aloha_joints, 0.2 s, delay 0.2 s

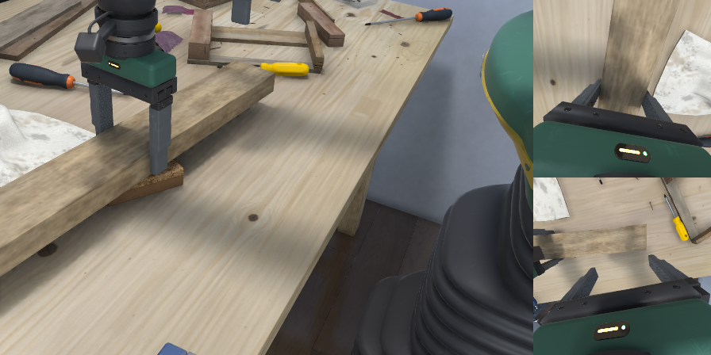R joints -22 35 -7 87 5 58 14, 530 -56 209, 0 0 -100, 0 -100 0, 110. L joints -10 59 -12 74 13 48 78, 600 171 55, 0 1 -100, 99 -13 0, 80. Torso joints 630. Camera 234 700 470, 26 -78 -57, -92 -38 10
[-0.178, 1.031, -0.207, 1.290, 0.228, 0.837, 1.355, 0.72, -0.383, 0.603, -0.125, 1.527, 0.081, 1.015, 0.237, 1.00, 0.630]

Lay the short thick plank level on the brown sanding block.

[-0.179, 1.040, -0.204, 1.298, 0.231, 0.817, 1.353, 0.57, -0.383, 0.602, -0.125, 1.529, 0.081, 1.014, 0.237, 1.00, 0.630]
